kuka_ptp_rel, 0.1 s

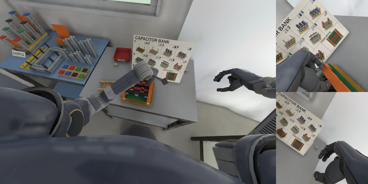R joints 78 43 -41 123 63 -101 5, 401 -321 282, 13 16 -98, 98 10 15, 35, tips 15 22 124, 24 71 126, 7 71 125, -10 41 65, -22 39 59. L joints 14 33 -59 106 11 -89 33, 454 -8 140, 0 0 -100, -94 33 0, 21, tips 15 -19 125, 16 -67 124, 7 -44 75, -10 -40 66, -21 -39 59. Torso joints 670. Base. Head 12 63. Camera 94 11 660, 44 9 -89, 21 -98 0

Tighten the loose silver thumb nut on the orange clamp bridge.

R: PTP_REL {A1 -0.09, A2 0.11, A3 0.02, A4 -0.03, A5 0.01, A6 -0.01, A7 0.10}
R: GRIP(34.6)
L: PTP_REL {A1 0.69, A2 0.20, A3 -0.36, A4 0.10, A5 0.43, A6 0.09, A7 -0.13}
L: GRIP(24.3)
L: SET_index({index_x -0.1, index_y -1.5, index_z 0.3})
